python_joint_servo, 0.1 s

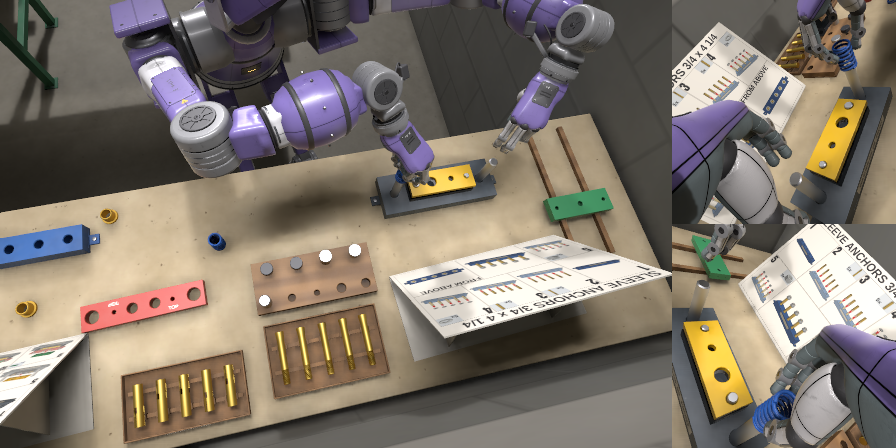R joints 143 -2 -88 88 -105 77 -110, 485 195 161, 0 0 -100, 91 42 0, 24, tips 15 25 124, 24 63 125, 6 65 125, -10 43 56. L joints 145 76 -89 77 117 -87 -44, 499 424 185, 0 0 -100, -64 77 0, 54, tips 15 -12 124, 24 -82 125, 6 -82 125, -10 -40 66. Torso joints 329. Base. Camera 748 -120 920, -27 16 -95, 41 91 4
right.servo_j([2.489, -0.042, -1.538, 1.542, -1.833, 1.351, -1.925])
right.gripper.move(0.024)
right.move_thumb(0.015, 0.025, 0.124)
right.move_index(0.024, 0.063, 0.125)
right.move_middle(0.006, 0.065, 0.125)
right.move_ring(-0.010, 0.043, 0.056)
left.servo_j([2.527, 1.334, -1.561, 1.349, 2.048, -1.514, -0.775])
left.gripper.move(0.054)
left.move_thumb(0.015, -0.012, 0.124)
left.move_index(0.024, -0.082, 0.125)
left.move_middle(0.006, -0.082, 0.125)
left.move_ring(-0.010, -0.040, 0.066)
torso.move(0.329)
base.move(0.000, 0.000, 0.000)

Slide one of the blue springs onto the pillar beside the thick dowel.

right.servo_j([2.481, -0.042, -1.546, 1.549, -1.842, 1.346, -1.916])
right.gripper.move(0.009)
right.move_thumb(0.016, 0.033, 0.123)
right.move_index(0.023, 0.059, 0.124)
right.move_middle(0.006, 0.062, 0.124)
right.move_ring(-0.010, 0.043, 0.055)
left.gripper.move(0.055)
left.move_index(0.024, -0.081, 0.125)
